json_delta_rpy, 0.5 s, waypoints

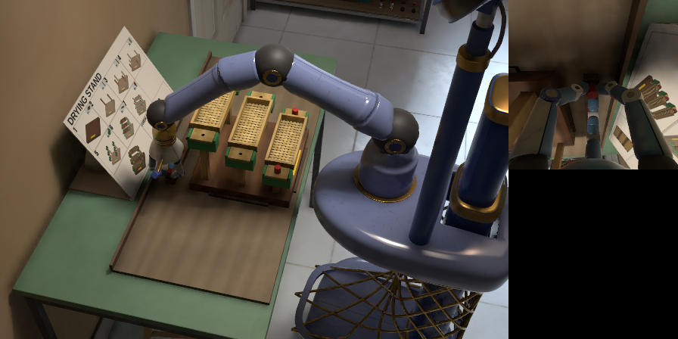R 630 103 54, 9 -14 -99, 92 -37 13, 14, tips 0 -16 147, 12 7 146, -13 8 146. Base. Camera -33 1188 1420, 24 -63 -74, -93 -36 0

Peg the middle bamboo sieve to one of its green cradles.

{"arm": {"position": {"x": 0.4, "y": -0.1, "z": 19.7}, "rotation": {"roll": 0.0, "pitch": 0.0, "yaw": -0.3}, "grip": 0.00, "thumb": {"thumb_x": 0.0, "thumb_y": 9.8, "thumb_z": -4.1}, "index": {"index_x": -9.0, "index_y": -5.0, "index_z": -4.5}, "middle": {"middle_x": 11.0, "middle_y": -6.7, "middle_z": -5.7}}}
